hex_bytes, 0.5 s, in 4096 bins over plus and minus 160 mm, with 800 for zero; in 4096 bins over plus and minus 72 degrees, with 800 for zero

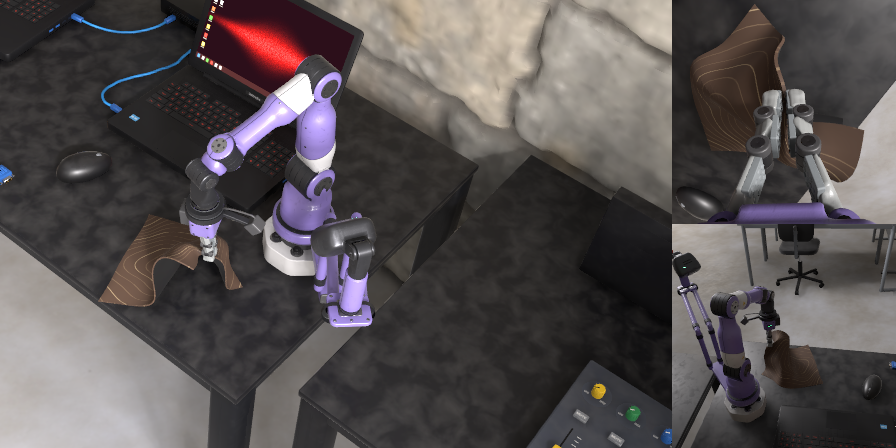R -57 1364 1177, 9 99 8, -24 9 -97, 3. Camera 2234, 9 73 68, 99 -12 0

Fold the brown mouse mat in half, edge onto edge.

86991AA228138006DDFD2
